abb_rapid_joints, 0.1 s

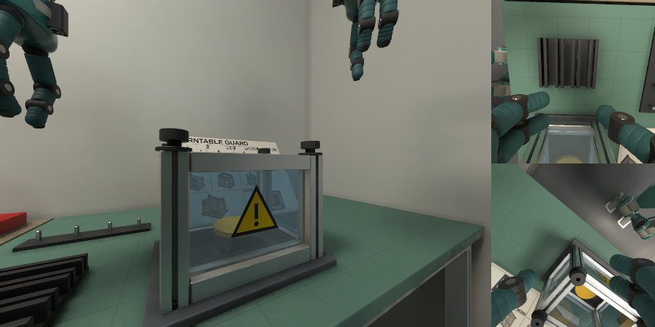R joints 144 89 -79 103 -54 115 92, 383 -289 345, 0 0 -100, -78 63 0, 69, tips 0 -44 145, 12 42 146, -12 43 147. L joints 136 72 -87 105 -61 94 70, 448 172 236, 0 0 -100, 99 13 0, 43, tips 0 31 145, 12 -30 146, -12 -30 146. Torso joints 418. Base. Head -17 0. Camera 187 -27 172, 96 -30 0, -30 -96 0
T_ROB_R: MoveAbsJ [144.4,89.1,-79.3,103.2,-54.1,115.2,92.3], vmax, fine, tool0;
T_ROB_R: g_MoveTo 68.9;
T_ROB_R: Set_thumb [0.0,-43.5,145.4];
T_ROB_R: Set_index [11.5,42.4,146.2];
T_ROB_R: Set_middle [-11.5,42.5,146.8];
T_ROB_L: MoveAbsJ [136.4,71.9,-86.9,105.2,-60.8,94.5,70.0], vmax, fine, tool0;
T_ROB_L: g_MoveTo 43.4;
T_ROB_L: Set_thumb [0.0,30.6,145.3];
T_ROB_L: Set_index [11.5,-29.9,146.1];
T_ROB_L: Set_middle [-11.5,-29.8,146.3];
Set_torso [418.0];
Set_base [0.0,0.0,0.0];
Set_head [-17.2,0.0];

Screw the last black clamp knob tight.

T_ROB_R: MoveAbsJ [149.1,89.7,-84.6,102.8,-53.3,114.8,87.9], vmax, fine, tool0;
T_ROB_R: g_MoveTo 69.7;
T_ROB_R: Set_thumb [0.0,-43.9,145.4];
T_ROB_R: Set_index [11.5,43.3,146.0];
T_ROB_R: Set_middle [-11.5,42.4,146.8];
T_ROB_L: MoveAbsJ [136.2,71.8,-87.0,105.2,-60.8,94.4,70.0], vmax, fine, tool0;
T_ROB_L: g_MoveTo 43.6;
T_ROB_L: Set_thumb [0.0,31.3,145.1];
T_ROB_L: Set_index [11.5,-29.2,146.0];
T_ROB_L: Set_middle [-11.5,-29.1,146.2];
Set_torso [418.9];
Set_base [-0.1,0.0,0.0];
Set_head [-17.0,0.0];
